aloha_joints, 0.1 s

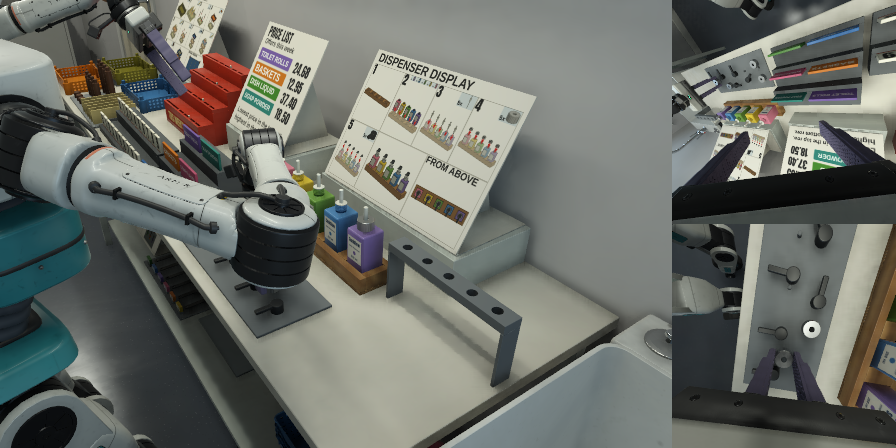R joints 60 72 -71 127 -103 87 -22, 346 -298 857, 0 0 -100, 97 -24 0, 31. L joints 92 55 -74 91 -67 75 -163, 540 174 1090, 21 -60 -77, 41 77 -48, 128. Torso joints 363. Base. Camera -177 -895 1445, 66 55 -51, 64 -77 0
[1.600, 0.954, -1.284, 1.593, -1.176, 1.301, -2.853, 1.00, 1.042, 1.249, -1.243, 2.210, -1.806, 1.522, -0.384, 0.24, 0.363, 0.000, 0.000, 0.000]

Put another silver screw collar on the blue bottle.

[1.600, 0.954, -1.284, 1.592, -1.176, 1.301, -2.853, 1.00, 1.102, 1.243, -1.199, 2.208, -1.733, 1.592, -0.464, 0.17, 0.363, 0.000, 0.000, 0.000]
